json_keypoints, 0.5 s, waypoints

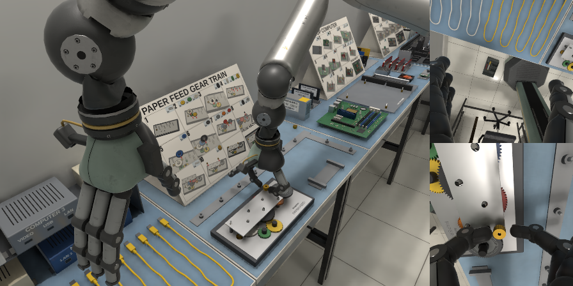R 453 -68 856, 0 -1 -100, 97 -26 0, 21, tips 0 -21 129, 23 102 129, 0 18 131, -23 99 132. L 474 341 1120, 0 0 -100, 0 -100 0, 126, tips 0 76 145, 23 -74 147, 0 -74 147, -23 -74 147. Base. Camera 233 533 1426, 44 -71 -55, -87 -49 -5
{"right": {"points": [453.2, -67.8, 976.4, 433.5, -63.1, 856.3, 473.3, -73.8, 856.4], "thumb": [0.0, -20.5, 128.9], "index": [23.0, 102.2, 129.3], "middle": [0.0, 18.3, 131.0], "ring": [-23.0, 99.4, 132.0]}, "left": {"points": [474.4, 341.5, 1239.5, 474.1, 268.2, 1119.7, 474.1, 414.3, 1119.4], "thumb": [0.0, 75.7, 144.9], "index": [23.0, -74.1, 146.5], "middle": [0.0, -74.1, 146.5], "ring": [-23.0, -74.1, 146.5]}, "base": [0.0, 0.0, 0.000]}

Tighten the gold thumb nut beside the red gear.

{"right": {"points": [453.2, -67.9, 976.4, 438.9, -64.5, 856.3, 467.9, -72.5, 856.4], "thumb": [0.0, -15.5, 128.9], "index": [23.0, 102.3, 129.1], "middle": [0.0, 11.8, 131.0], "ring": [-23.0, 103.1, 128.4]}, "left": {"points": [474.5, 341.2, 1240.0, 474.2, 268.1, 1120.0, 474.1, 414.2, 1119.9]}}
